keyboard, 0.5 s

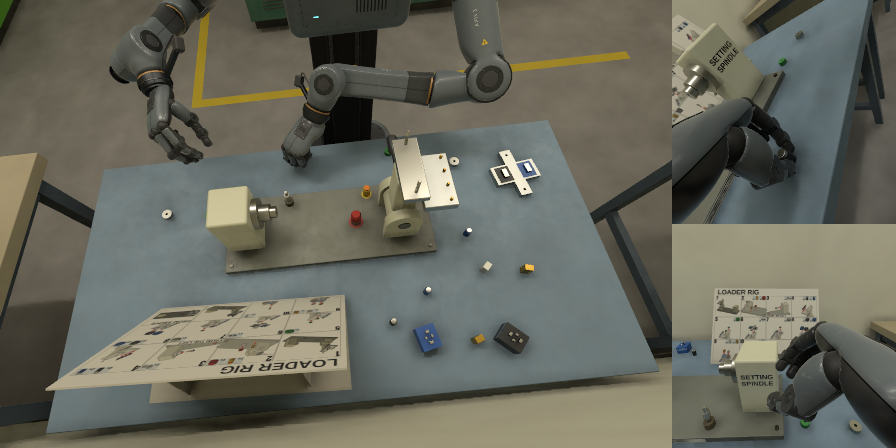R -319 558 424, 58 74 -35, -24 -26 -94, 29, tips 17 24 124, 26 69 125, 6 70 125, -13 40 66. L -138 734 504, -4 100 -3, 64 5 77, 0, tips 15 -35 123, 25 -59 125, 6 -43 66, -13 -42 58. Base. Camera 752, -5 92 40, 100 5 0

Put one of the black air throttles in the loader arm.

L> d4 r44 s5 middle 0 -1 -1 ring 0 -1 -1
